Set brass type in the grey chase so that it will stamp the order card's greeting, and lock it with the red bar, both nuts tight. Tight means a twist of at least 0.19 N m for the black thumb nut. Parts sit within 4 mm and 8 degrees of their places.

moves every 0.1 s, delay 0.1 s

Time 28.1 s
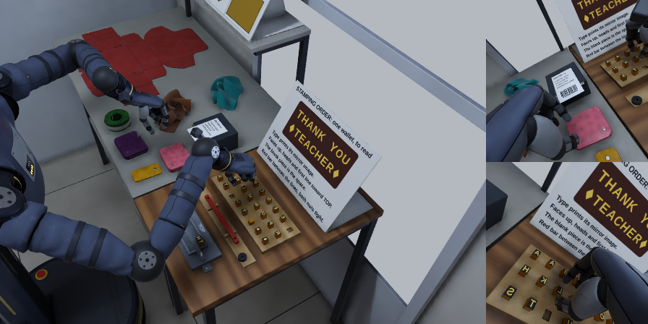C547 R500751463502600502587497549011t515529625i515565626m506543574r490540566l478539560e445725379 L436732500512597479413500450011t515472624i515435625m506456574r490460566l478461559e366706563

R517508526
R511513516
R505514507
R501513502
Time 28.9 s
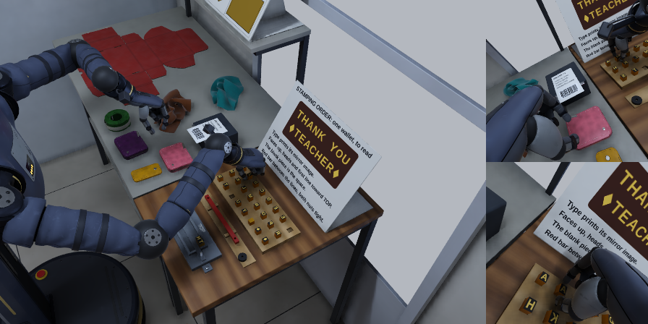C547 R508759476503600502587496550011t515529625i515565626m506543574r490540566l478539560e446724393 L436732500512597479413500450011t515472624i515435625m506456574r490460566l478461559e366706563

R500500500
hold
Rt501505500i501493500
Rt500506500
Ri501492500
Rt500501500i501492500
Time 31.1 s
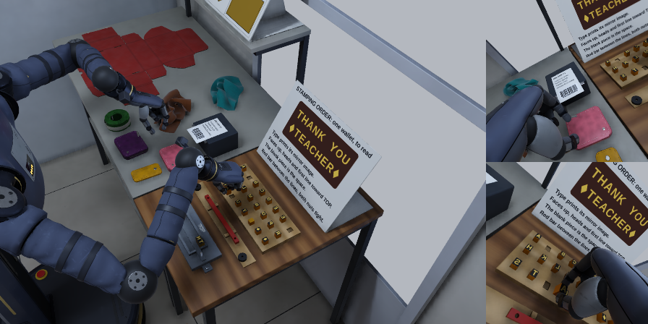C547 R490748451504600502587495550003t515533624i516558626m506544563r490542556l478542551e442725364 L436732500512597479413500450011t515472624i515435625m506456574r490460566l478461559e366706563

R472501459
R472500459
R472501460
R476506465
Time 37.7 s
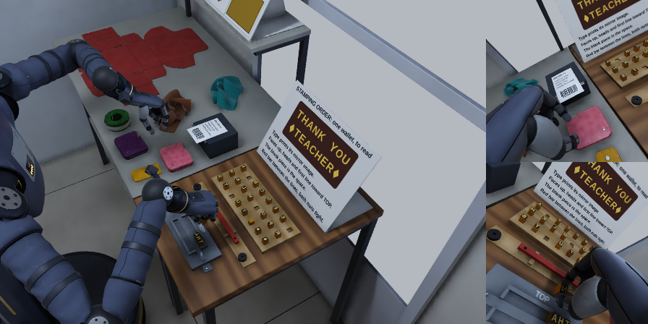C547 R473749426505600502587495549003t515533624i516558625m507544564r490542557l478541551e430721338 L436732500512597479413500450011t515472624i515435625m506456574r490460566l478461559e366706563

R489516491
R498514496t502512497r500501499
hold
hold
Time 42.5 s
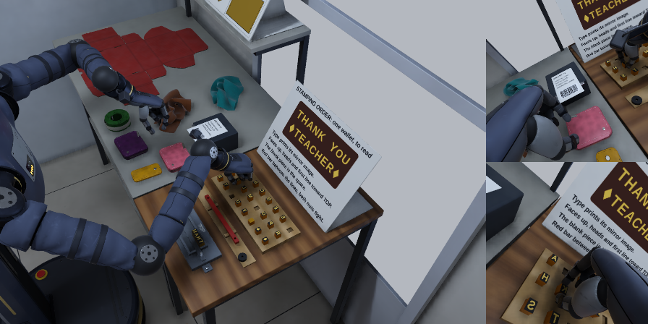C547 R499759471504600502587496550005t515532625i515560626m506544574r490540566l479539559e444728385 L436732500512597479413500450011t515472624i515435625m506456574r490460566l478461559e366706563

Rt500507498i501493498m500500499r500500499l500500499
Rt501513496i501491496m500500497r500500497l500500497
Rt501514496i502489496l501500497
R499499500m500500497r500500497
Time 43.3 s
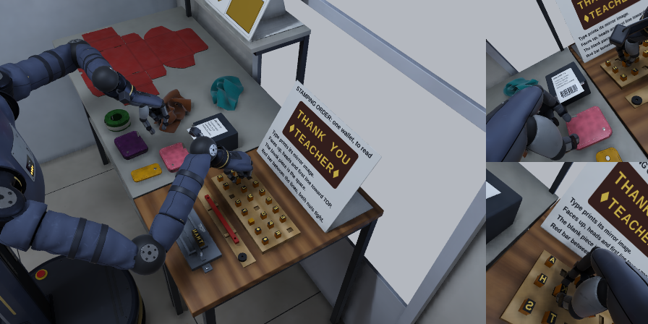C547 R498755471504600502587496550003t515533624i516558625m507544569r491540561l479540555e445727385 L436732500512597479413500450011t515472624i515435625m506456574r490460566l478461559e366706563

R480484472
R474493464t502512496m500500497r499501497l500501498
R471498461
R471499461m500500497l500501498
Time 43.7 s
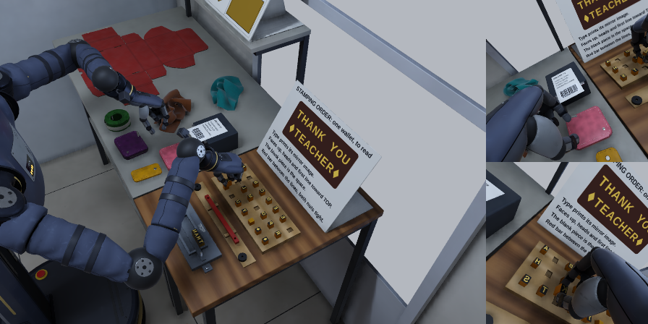C547 R490749460504600502587495549003t515533624i516558625m507544566r490540558l479540553e444726372 L436732500512597479413500450011t515472624i515435625m506456574r490460566l478461559e366706563

R471501461
R471501461m500501498r500502499l500501499
R471500461
R472501462e480488457
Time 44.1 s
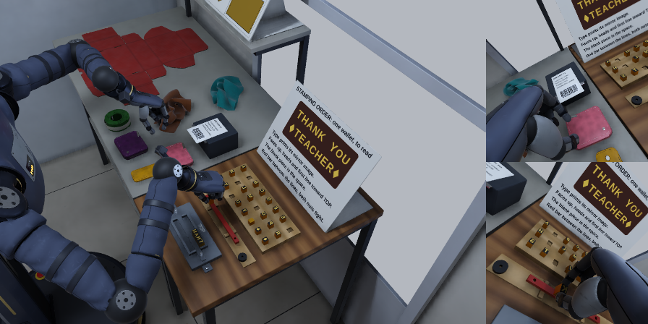C547 R477749442504600502587495549003t515534624i516558625m507544563r490541557l478541551e437726354 L436732500512597479413500450011t515472624i515435625m506456574r490460566l478461559e366706563

R477506466
R482511472
R491514483
R498514493
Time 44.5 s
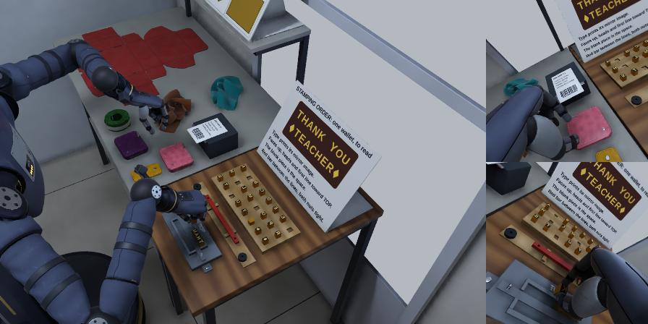C547 R468750429504600502587495550003t515534624i516558625m507545563r490543556l478542551e428721337 L436732500512597479413500450011t515472624i515435625m506456574r490460566l478461559e366706563

R501509498
R501503500
hold
R499500500
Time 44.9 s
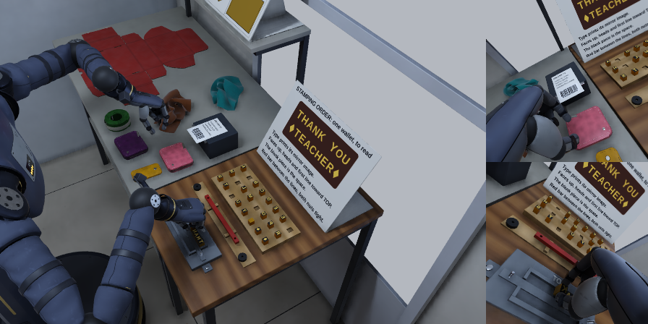C547 R467755426504600502587496550003t515534624i516558625m507545563r490543556l478542551e426721334 L436732500512597479413500450011t515472624i515435625m506456574r490460566l478461559e366706563

hold
R500501499500501500500
R500501499500502500500
R500502499
R500503500
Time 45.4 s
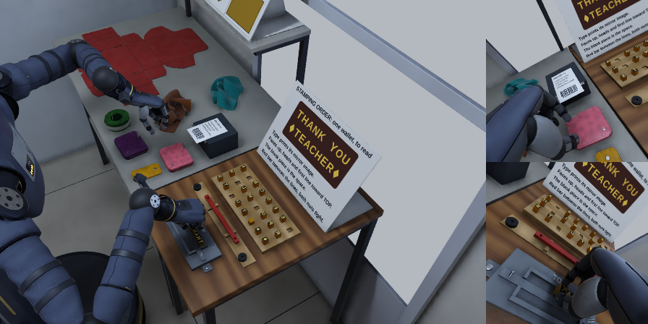C547 R466755425504600502587496548003t515534624i516558625m507545563r490543556l478542551e425722334 L436732500512597479413500450011t515472624i515435625m506456574r490460566l478461559e366706563

R501503500
R501503500
R500504500
R500504500
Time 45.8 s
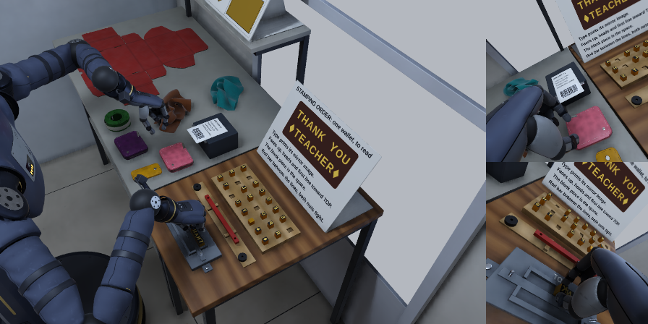C547 R467757425504600502588496548003t515534624i516558625m507545563r490543556l478542551e425722334 L436732500512597479413500450011t515472624i515435625m506456574r490460566l478461559e366706563

R500502500
hold
hold
R500500500t501506498i501494498
R500501500t500501500i500499500
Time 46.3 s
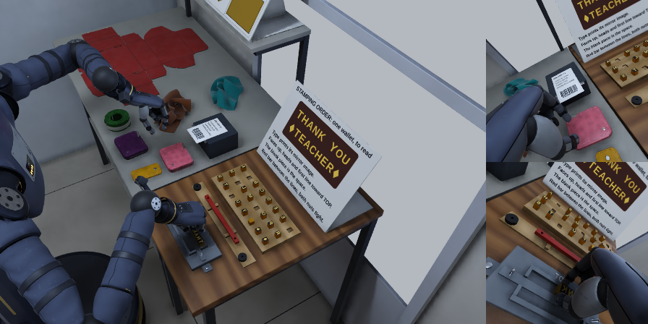C547 R467758425504600502588496548003t515534624i516558625m507545563r490543556l478542551e425723334 L436732500512597479413500450011t515472624i515435625m506456574r490460566l478461559e366706563

Rt500499500i500502500
R499499500t500497500i500503500
R500496500t500497500i499504500
R501493500
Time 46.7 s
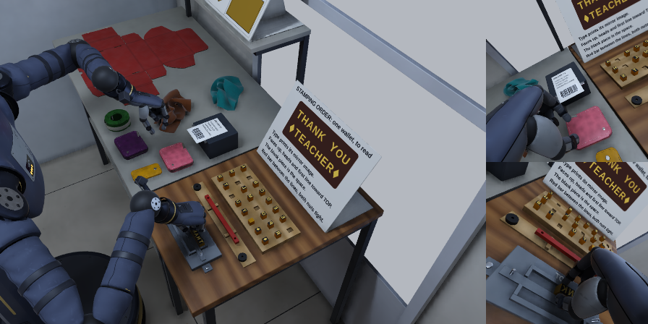C547 R467758425504600502588496548007t515531624i516561626m507545563r490543556l478542551e425723334 L436732500512597479413500450011t515472624i515435625m506456574r490460566l478461559e366706563

R506486501t500499500i499503500m500500502r500499502l500499501
R514481503m500501504r500499504l500500503
R529486506m500500505l500499504
R544493508500499500500m500499508r500499506
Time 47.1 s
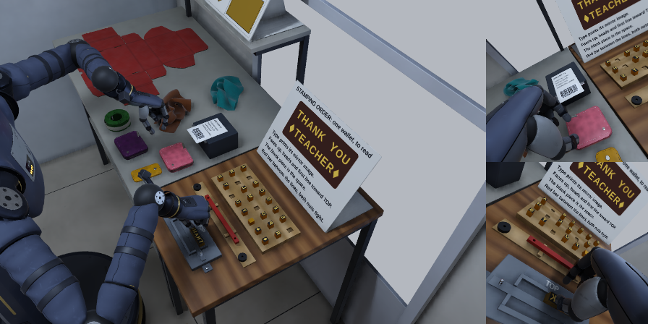C547 R471751426504600502588496548010t515530624i515564626m507545565r490542559l478541553e427721336 L436732500512597479413500450011t515472624i515435625m506456574r490460566l478461559e366706563

R552498510l501498505
R553500510m499500503r500499505l501498503
R552501509m499500502r500500502l501499503
R548502509500499499500r500500502l500500502e516498526
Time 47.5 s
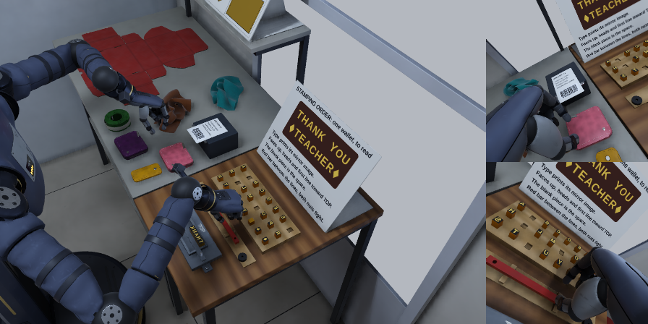C547 R491751430503600502587496549010t515530624i515565626m507544572r490540564l478539558e434723346 L436732500512597479413500450011t515472624i515435625m506456574r490460566l478461559e366706563

R536508507e511499520
R524514504m500500502l500500501
R511516502
R503514500
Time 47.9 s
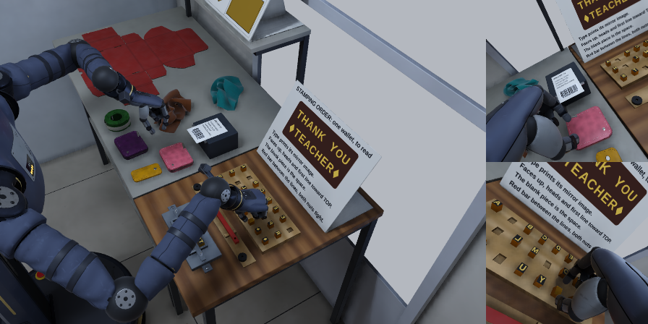C547 R508755433503600502587496550010t515530624i515565626m506544574r490540566l478539559e439723355 L436732500512597479413500450011t515472624i515435625m506456574r490460566l478461559e366706563

R500511500
R499508500
hold
hold
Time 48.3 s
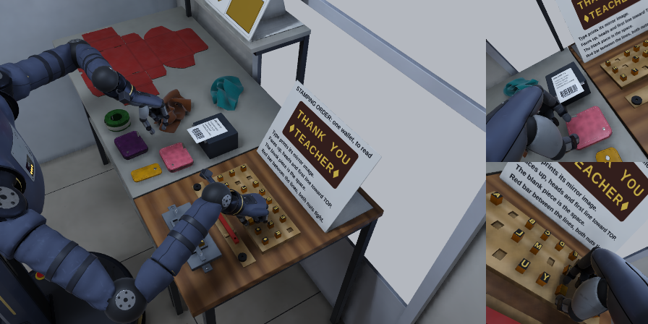C547 R508759433504600502587496550010t515530624i515565626m506544574r490540566l478539559e438725356 L436732500512597479413500450011t515472624i515435625m506456574r490460566l478461559e366706563

R500500500
hold
Rt500503501i501495500
Rt500504501i501494500
R500500500t500504500i501494500
Rt500506500i501494500
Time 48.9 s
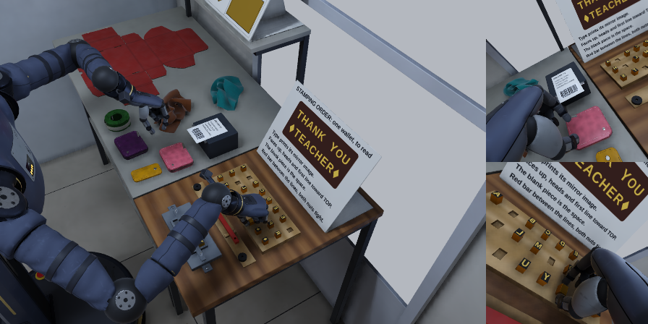C547 R508759433504600502587496550006t515531625i516561626m506544574r490540566l478539559e438725356 L436732500512597479413500450011t515472624i515435625m506456574r490460566l478461559e366706563

R500499500t500504499i500496499
R500492500t501508497i501492497m500499498r500500499l501500499
R498484500t501513495i502488495m500500497r500500497l501500497
R490477499t501514495i502487495
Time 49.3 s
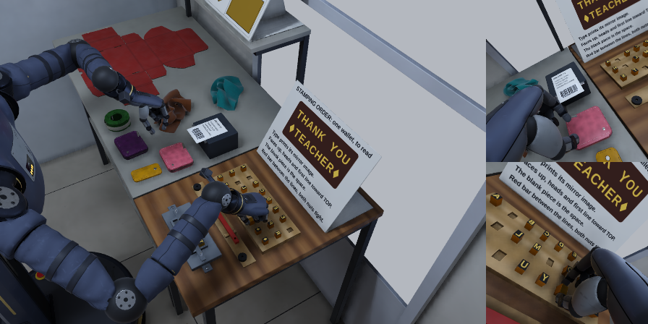C547 R508757433504600502587496550003t515533625i516559626m506544574r490540566l479539559e439725356 L436732500512597479413500450011t515472624i515435625m506456574r490460566l478461559e366706563

R480475498i502488496m500500497r500500497
R467482497t501513496m500500497r500500497l501500498
R456492497m500500497l501500498
R452498497500500501500
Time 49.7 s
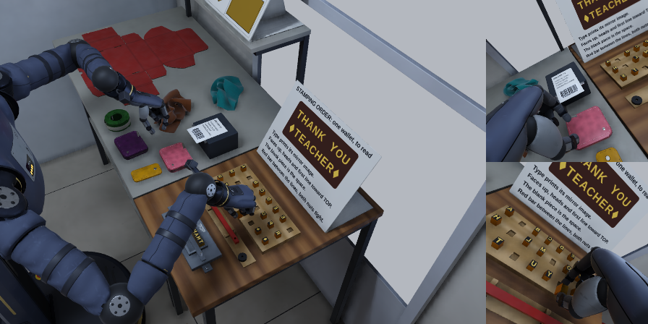C547 R497749432504600502587495550003t515534624i516559626m506544570r490540562l479539556e438722351 L436732500512597479413500450011t515472624i515435625m506456574r490460566l478461559e366706563

R451500496m500500497r500500497l500500498e489496480
R451500496e489496481
R452501496
R459507497m500500497r500501498l500501498
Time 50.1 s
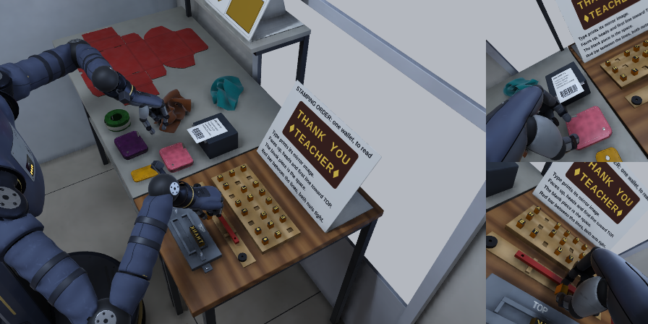C547 R476748431504600502587495550003t515534624i516559626m506544567r490540559l479539554e432722342 L436732500512597479413500450011t515472624i515435625m506456574r490460566l478461559e366706563

R469512496
R483516496
R495516497t502513497m500501498r499501499l500501499
R500510499
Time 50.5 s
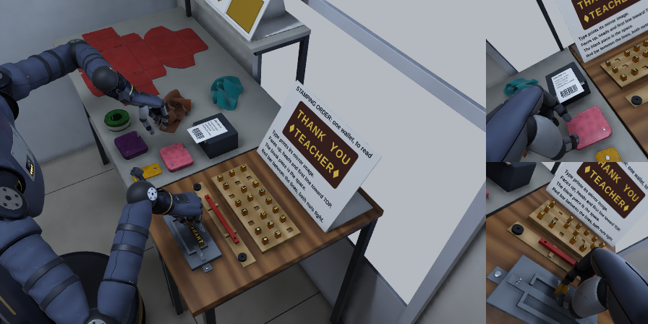C547 R464754429504600502587496550003t515534624i516559626m506544564r490541557l479540552e428723337 L436732500512597479413500450011t515472624i515435625m506456574r490460566l478461559e366706563

hold
Rr500501499l500501499
hold
hold
R500501499499501500500
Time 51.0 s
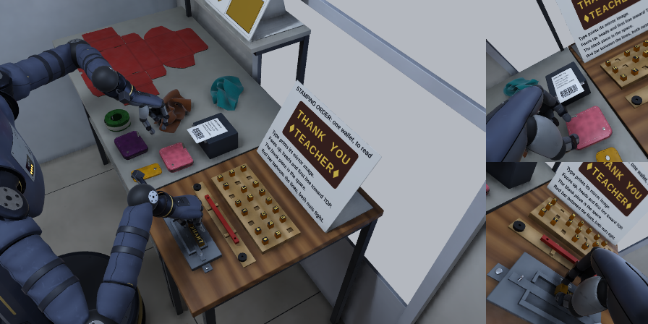C547 R465755429503600502587496550003t515534625i516559626m506545563r490542556l478542551e427723337 L436732500512597479413500450011t515472624i515435625m506456574r490460566l478461559e366706563

R501503498499502500500
R501504499
R501504500
R501504500
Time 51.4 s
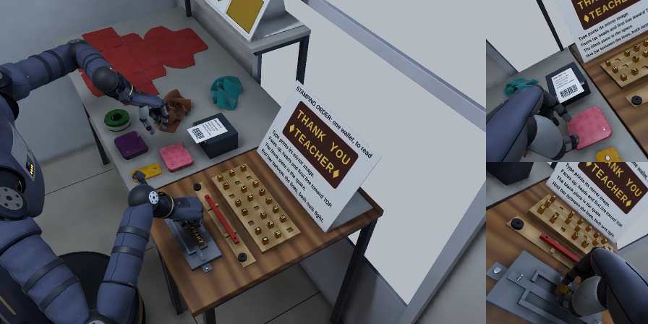C547 R465757428503600501588496548003t515534625i516559626m506545563r490542556l478542551e427724337 L436732500512597479413500450011t515472624i515435625m506456574r490460566l478461559e366706563

R500504500
hold
hold
hold
R500501500t501506498i501493498
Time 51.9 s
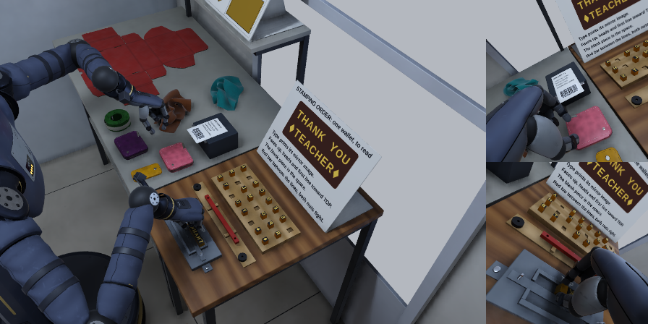C547 R465758428503600501588496548003t515534625i516559626m506545563r490542556l478542551e426724337 L436732500512597479413500450011t515472624i515435625m506456574r490460566l478461559e366706563

Rt500499500i500499500
Rt500498500i500502500
R500499500t500498500i500503500
R500496500t500497500i499504500
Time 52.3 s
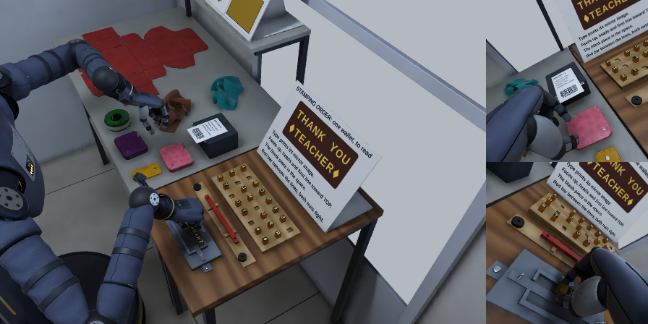C547 R465758428503600501588496548005t515532625i516560626m506545563r490542556l478542551e426725337 L436732500512597479413500450011t515472624i515435625m506456574r490460566l478461559e366706563

R500492500t500496500i499505500m500500502r500499502l500499501
R504486501t500497500i499503500m500498506r500497503l501497503
R511481504t500499499m500499504r500498506l500499504
R527485510m500499507l500499503
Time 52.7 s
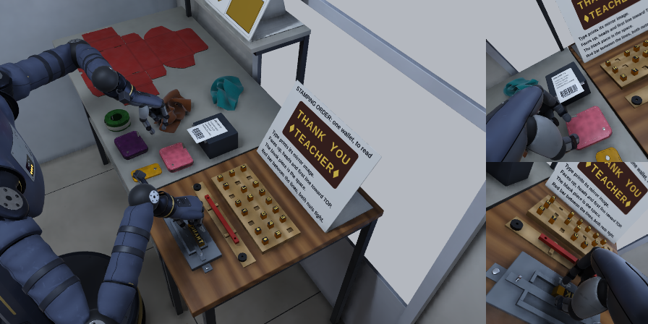C547 R466755428503600501588496548011t515528625i515565626m506545565r490541558l478541552e427724338 L436732500512597479413500450011t515472624i515435625m506456574r490460566l478461559e366706563

R541493514m500500505r500500503l500499506
R548497516500499500500m500500505r500500502
R550499517r500500502
R549501517501499499500m500500502r500500502e516499527
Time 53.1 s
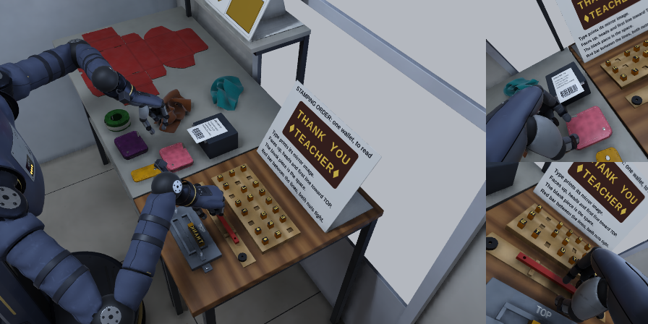C547 R482751434503600501587497549011t515529624i515565626m506544572r490540562l478539558e434724347 L436732500512597479413500450011t515472624i515435625m506456574r490460566l478461559e366706563

R545503515r500500502
R534508511r500500502
R522514508
R511515504
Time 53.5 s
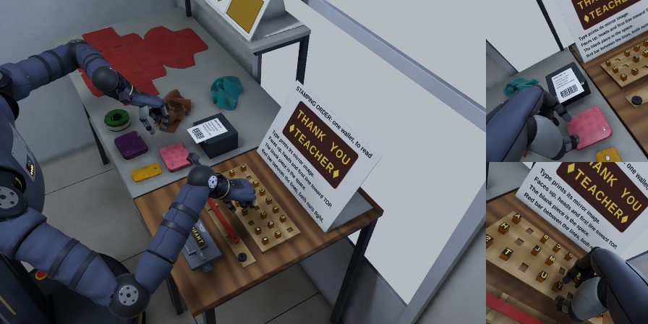C547 R501752440503600502587497550011t515529624i515565626m506543574r490540565l478539559e440724359 L436732500512597479413500450011t515472624i515435625m506456574r490460566l478461559e366706563

R503512500
R500510499
R499507500
R499504501
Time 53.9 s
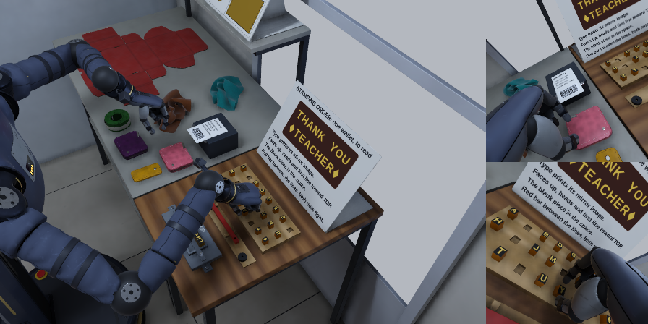C547 R504758441504600502587496549011t515529624i515565626m506543574r490540566l478539559e440726360 L436732500512597479413500450011t515472624i515435625m506456574r490460566l478461559e366706563

hold
R500500500
hold
Rt500503500i500494499
Rt500504500i501493499
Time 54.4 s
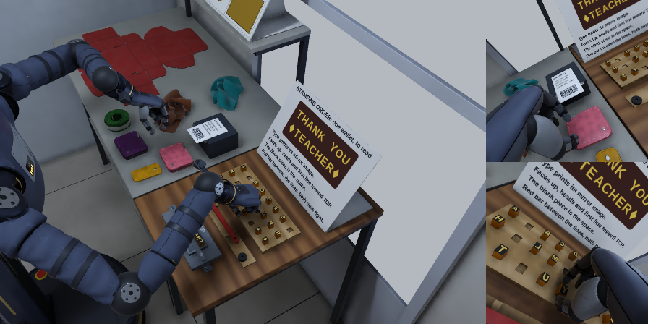C547 R504759441504600502587496549011t515529624i515565626m507543574r490540566l478539559e440727360 L436732500512597479413500450011t515472624i515435625m506456574r490460566l478461559e366706563

Ri501494500
Rt500503500i501496500
R500498500t500501500i500499500
R500490500t501505499i501494498m500500499r500501499l501501499
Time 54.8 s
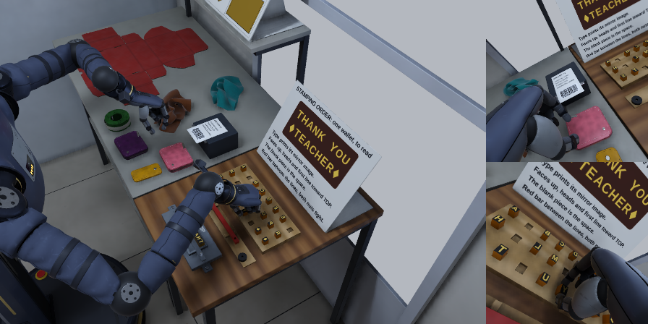C547 R504759441504600502587496549005t515532624i516559626m506544574r490540566l478539559e440727360 L436732500512597479413500450011t515472624i515435625m506456574r490460566l478461559e366706563

R497482499t501510497i501490496m500500497r500500497l501501497
R484477496t501511497i501489496
R470477494t501512496i502489496m500500497r500500497
R458486491m500500497r500500497l501500498
